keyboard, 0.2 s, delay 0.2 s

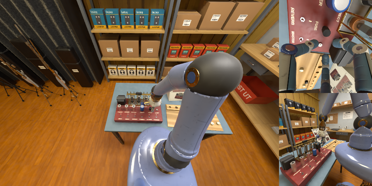R 111 652 377, 3 98 19, 26 -19 95, 35, tips 0 -25 146, 23 12 146, -22 13 147. Base. Head 0 52. Camera 795, 0 79 61, 100 0 0

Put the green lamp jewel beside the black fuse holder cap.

> d44 r2 s13 k1
